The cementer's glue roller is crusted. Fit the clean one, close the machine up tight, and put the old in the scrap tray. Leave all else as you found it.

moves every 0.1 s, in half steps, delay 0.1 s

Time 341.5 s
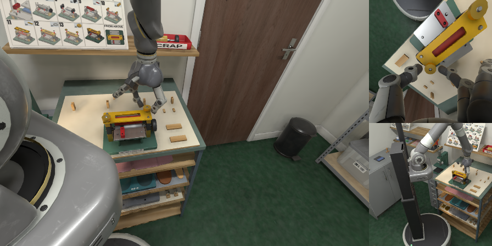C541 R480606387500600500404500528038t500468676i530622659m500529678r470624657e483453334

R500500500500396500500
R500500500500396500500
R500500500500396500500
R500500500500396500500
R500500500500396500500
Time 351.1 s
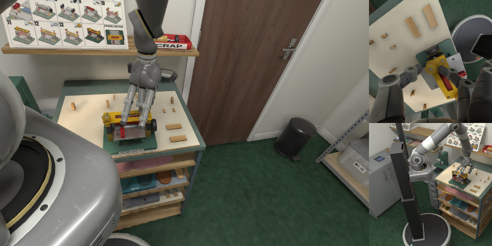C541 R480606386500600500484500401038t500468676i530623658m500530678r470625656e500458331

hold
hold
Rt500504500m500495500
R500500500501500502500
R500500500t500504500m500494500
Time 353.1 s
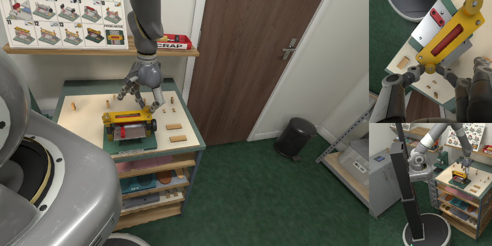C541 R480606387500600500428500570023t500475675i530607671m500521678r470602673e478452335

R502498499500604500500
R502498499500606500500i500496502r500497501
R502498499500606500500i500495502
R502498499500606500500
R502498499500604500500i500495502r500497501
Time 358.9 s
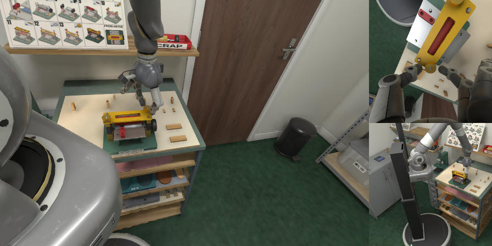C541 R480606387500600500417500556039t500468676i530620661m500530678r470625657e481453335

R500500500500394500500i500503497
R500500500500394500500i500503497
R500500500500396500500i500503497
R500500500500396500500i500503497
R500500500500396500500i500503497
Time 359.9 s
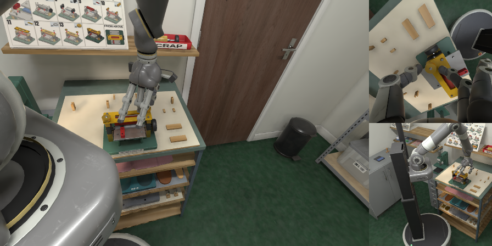C541 R480606386500600500482500402039t500468676i530618663m500530678r470625657e501458330

R501500502i500505496
Ri500505496
Ri500503497
hold
Rt500505500m500496501
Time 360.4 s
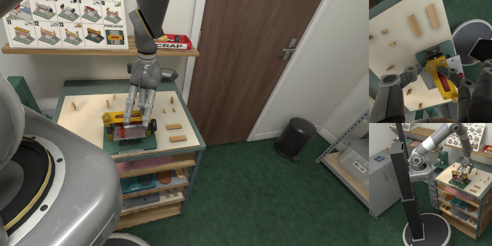C541 R480606387500600500484500401039t500468676i530623658m500530678r470625657e501458330

Ri500501499
Rt500505500m500495500
Rt500505500m500494500
Rt500505500m500494500
Rt500502500m500499500
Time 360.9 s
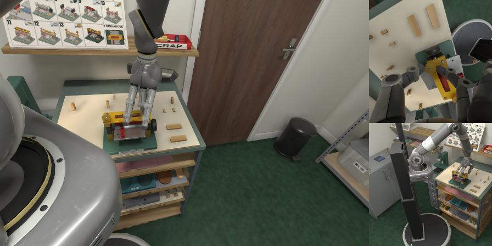C541 R480606387500600500484500401027t500474676i530624657m500524679r470625657e501458330

R499500498501524502500t500505498i500498502m500492497r500498502
R499500498501566502500t500510496i500493506m500484493r500493506e472488507
R500500500500596500500t500515494i500493506m500478491
R498500501499606498500t500514495i500492506r500492506
R500498500500606500500t500514495i500492506m500479492r500492506
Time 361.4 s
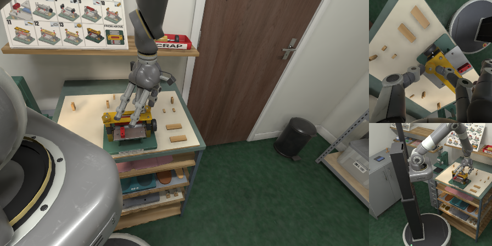C541 R480606387500600500435500424024t500475675i530618662m500522677r470618662e494455332

R500498500500606500500i500492506r500492506
R500500500500606500500i500492505r500492505
R500500500500604500500i500492505r500492505
R500498500500604500500i500492505r500492505
R500500500500606500500i500492505r500492505
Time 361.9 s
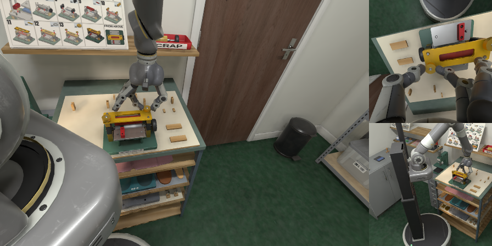C541 R480606386500600500400500505023t500476675i530607670m500522677r470607670e486453334

R500500500500606500500
R500498500500604500500
R501498502500604500500
R503500500500606500500
R502500499500606500500
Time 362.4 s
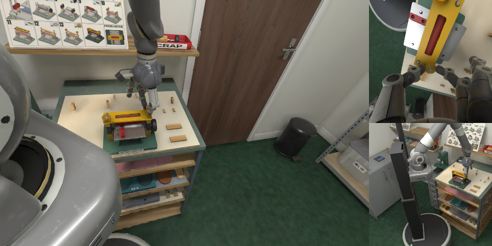C541 R480606387500600500462500592023t500476675i530599675m500522677r470599675e473452337

R502498499500604500500
R502500499500604500500
R502500499500606500500
R502500499500606500500
R502500499500604500500
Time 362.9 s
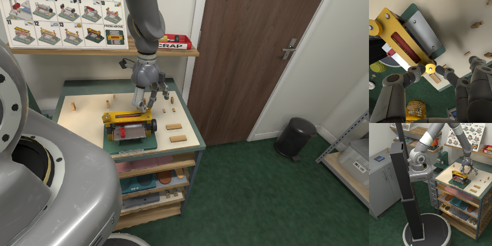C541 R480606387500600500559500580023t500476675i530599675m500522677r470599675e462452339

R499500498500604500500
R499500498500604500500
R500500497499604498500e444512507
R500500497499606498500
R499500498502606499500
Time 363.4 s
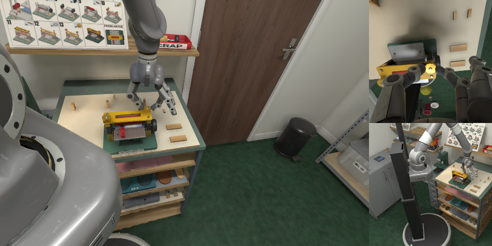C541 R480606387500600500600500492023t500476675i530599675m500522677r470599675e449455341

R499500498500604500500
R499500498500604500500
R499500498499606498500
R499500498499606498500
R500502500500604500500
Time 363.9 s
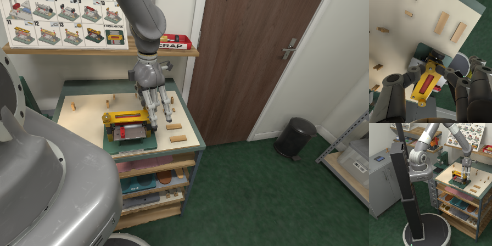C541 R480605386500600500545500411019t500478675i530599675m500520677r470599675e435461342

R498506501500604500500t500505499i500501499m500492498r500501499
R497508503500606500500t500502500i500502498m500491497r500502498
R497508503499606498500t500502500m500490497
R498510504500606500500i500499500m500488496r500499500
R498510504500580500500t500504499m500487496
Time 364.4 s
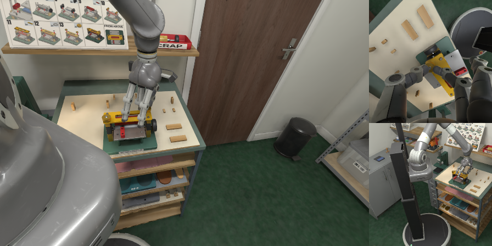C541 R480605386500600500456500410009t500484673i530600674m500516675r470601674e423468343

R500510503500538500500t500505499i500497501m500486495r500497501
hold
Rt500505498i500497502m500486494r500497502
hold
Rt500501499i500501500m500490496r500501500
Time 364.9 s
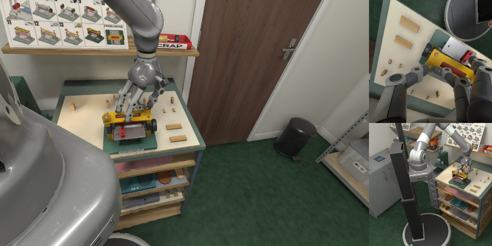C541 R480605386500600501426501433007t500485673i530597676m500515675r470597675e418472343

Rt500486502i500513493m500508501r500513493
Rt500469504i500517490m500528503r500517490
Rt500463504i500516490m500536504r500516490
R503492500t500468502i500516489m500528502r500516489
R502462499t500484500i500513490r500513490
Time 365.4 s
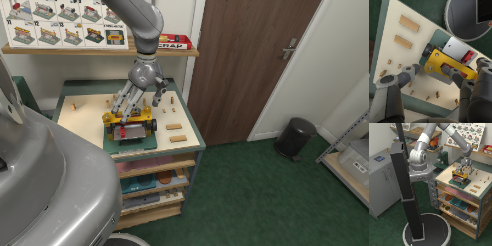C541 R480605387500600501426500433070t500453676i530616664m500546679r470616664e418472343

R503432497500496500500t500494499m500504499
R506408498498492501500t500499500
R520398496497480500500
R539400494499464498500
R553420492500450500500
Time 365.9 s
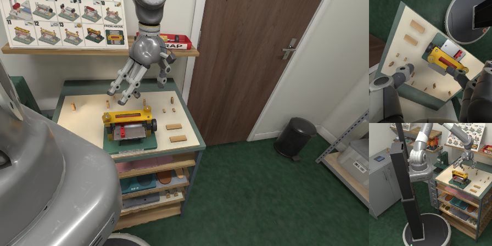C541 R485581386500600501438501422080t500447676i530625657m500550678r470625657e422457333

R565448491498440501500
R572472490497432500500
R572488490499432498500
R562496490500440500500
R549500493500452500500
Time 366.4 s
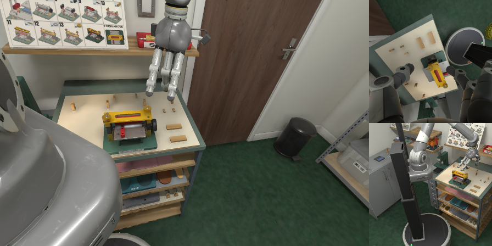C541 R503573383500600500494500400080t500447676i530625657m500550678r470625657e441448331

R530500496500470500500
R512500498500488500500
hold
hold
R500500500
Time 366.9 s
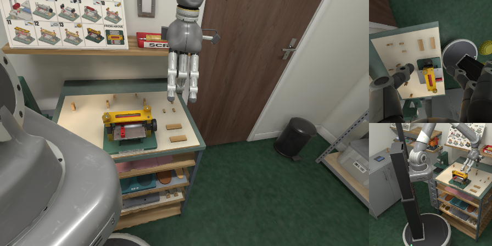C541 R507573383500600500508500400080t500447676i530625657m500550678r470625657e445447331

hold
hold
hold
hold
hold
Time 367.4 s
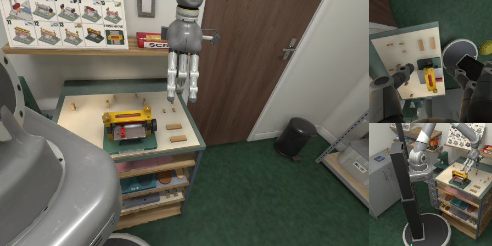C541 R507573383500600500508500400080t500447676i530625657m500550678r470625657e445447331

hold
hold
hold
hold
hold
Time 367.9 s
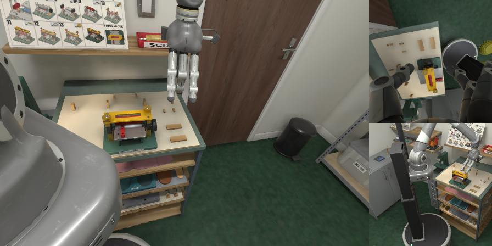C541 R507573383500600500508500400080t500447676i530625657m500550678r470625657e445447331

done
